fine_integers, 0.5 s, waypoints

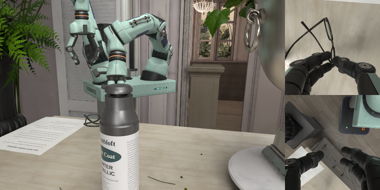R 269 -361 224, 0 0 -100, 0 100 0, 40, tips 0 -32 176, 15 30 178, -15 30 178. L 642 -373 72, 34 -19 -92, -80 45 -39, 0, tips 0 11 176, 15 -11 177, -15 -12 177. Camera 1300 -670 294, -84 50 -22, 51 86 0
26850,-36107,22443,7,31416,20,3954,0,-3197,17641,1517,3007,17763,-1517,3007,17763,64171,-37273,7157,-14582,24969,-5124,0,0,1068,17587,1517,-1132,17705,-1517,-1186,17738

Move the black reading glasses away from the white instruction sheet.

26875,-36082,22456,5,31416,9,3998,0,-3244,17626,1517,3046,17773,-1517,3046,17773,73071,-20768,8972,-18924,21040,-4412,0,0,789,17411,1517,-941,17638,-1517,-950,17652
